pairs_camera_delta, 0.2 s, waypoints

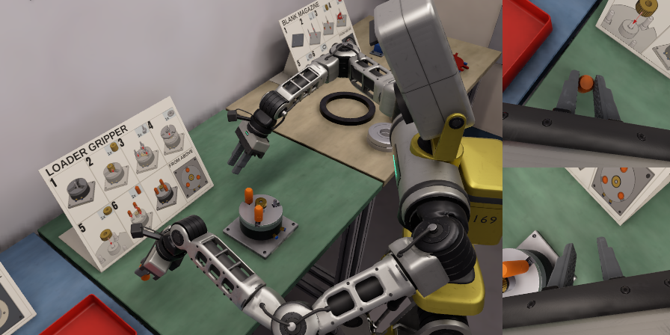R -47 -5 1348, -51 76 39, -34 -60 72, 30. L -255 235 1133, -60 48 64, 29 -62 73, 20. Base. Camera 990, -1 -76 -64

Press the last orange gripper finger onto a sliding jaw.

R: position x=+0 y=+0 z=+0 rotation rx=+0.1 ry=+0.0 rz=+0.1 | L: position x=+32 y=-38 z=-1 rotation rx=+0.0 ry=+4.4 rz=+3.4 grip=-10 | base forward=+0 left=+0 turn_left=+0.0
